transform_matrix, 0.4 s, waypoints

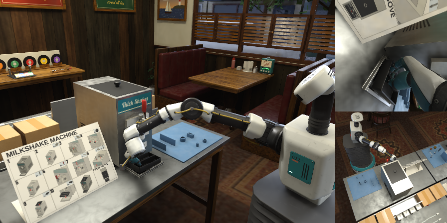R 415 -655 32, -57 -9 -82, 21 -98 -4, 2, tips 18 38 124, 25 55 125, 9 55 124, -10 43 56, -22 42 51. Base. Camera 956 313 759, -56 -75 -36, -81 59 3
matrix: 0.796 0.214 -0.566 0.415 0.200 -0.976 -0.087 -0.655 -0.571 -0.044 -0.820 0.032; gripper: 0.002; thumb: 0.018 0.038 0.124; index: 0.025 0.055 0.125; middle: 0.009 0.055 0.124; ring: -0.010 0.043 0.056; little: -0.022 0.042 0.051
base: 0.000 0.000 0.000

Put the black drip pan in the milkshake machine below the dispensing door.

matrix: 0.786 0.215 -0.579 0.416 0.182 -0.977 -0.115 -0.656 -0.590 -0.015 -0.807 0.027; gripper: 0.000; thumb: 0.021 0.071 0.107; index: 0.020 0.038 0.117; middle: 0.005 0.039 0.115; ring: -0.010 0.043 0.055; little: -0.021 0.041 0.052
